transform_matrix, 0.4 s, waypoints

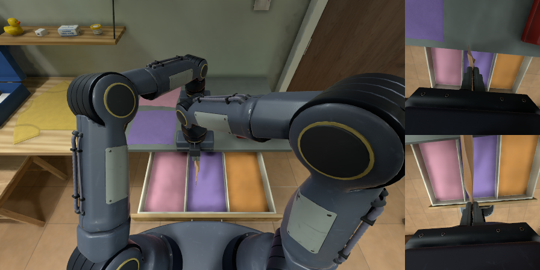R 362 22 1009, 0 0 -100, 0 -100 0, 2. L 554 26 1009, 0 0 -100, 1 -100 0, 3. Base. Head 0 52. Camera 48 0 1536, 61 0 -79, 0 -100 0
right matrix: 1.000 0.004 0.003 0.362 0.004 -1.000 0.002 0.022 0.003 -0.002 -1.000 1.009; gripper: 0.002
left matrix: 1.000 0.005 -0.003 0.554 0.005 -1.000 -0.003 0.026 -0.003 0.003 -1.000 1.009; gripper: 0.003
base: 0.000 0.000 0.000
head: 0.000 0.907

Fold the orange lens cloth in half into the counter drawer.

right matrix: 1.000 0.003 0.003 0.362 0.003 -1.000 -0.001 0.025 0.003 0.001 -1.000 1.009; gripper: 0.000
left matrix: 1.000 0.005 -0.004 0.554 0.005 -1.000 -0.005 0.029 -0.004 0.005 -1.000 1.008; gripper: 0.000
base: -0.004 -0.011 0.000
head: -0.001 0.907
